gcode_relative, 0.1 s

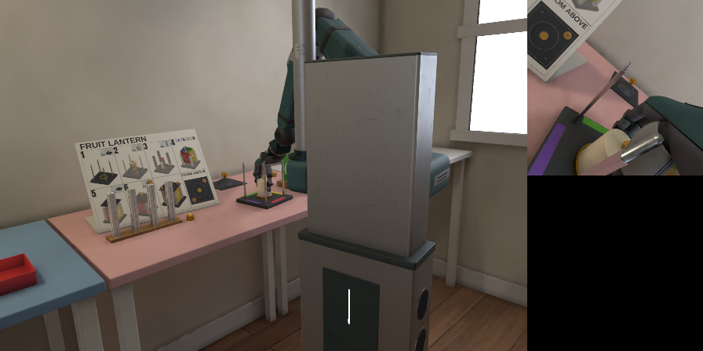R 206 551 59, 2 8 -100, 29 95 9, 45, tips 15 13 124, 21 73 125, 4 72 125. Base. Camera -836 -368 437, 73 64 -24, 65 -76 -4

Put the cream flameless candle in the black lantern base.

G91 G1 X0.0 Y0.0 Z0.0 A0.0 B0.0 C0.0 S51.7
M100 (thumb) -0.1 -2.8 -0.1
M100 (index) 0.1 3.1 0.0
M100 (middle) -0.1 3.1 -0.1
